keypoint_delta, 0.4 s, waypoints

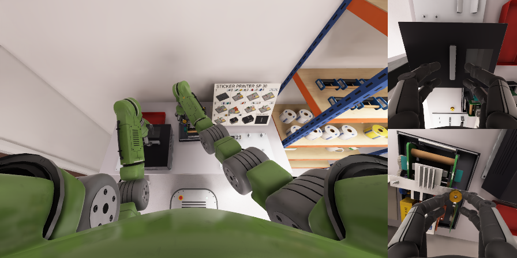R -60 715 487, 0 100 -1, -95 0 -30, 16, tips 16 -11 147, 18 22 150, -18 23 147, -18 -24 146. L -254 644 313, 0 100 0, 0 0 100, 46, tips 18 31 147, 18 -31 146, -18 -31 147, -18 31 146. Base. Head 0 60. Camera 827, 0 87 50, 100 0 0

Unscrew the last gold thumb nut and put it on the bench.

R496500499485500497514500506t506510499i500490498m500500500r500501500 L498501500501499505501499496t500500500i500499500m500499500r500500500 B500500500
